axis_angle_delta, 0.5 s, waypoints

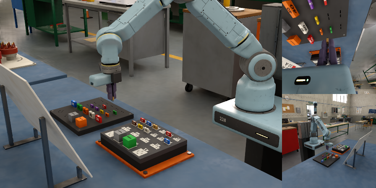R 576 -228 92, -1 0 -100, -100 -1 1, 4. Base. Camera 1204 792 537, -56 -75 -35, -80 60 -2

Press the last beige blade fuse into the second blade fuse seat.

position: 1.7 19.0 1.4; rotation: -0.31 -0.94 -0.13 0.6; gripper: 0.0
base: 0.0 0.0 0.0
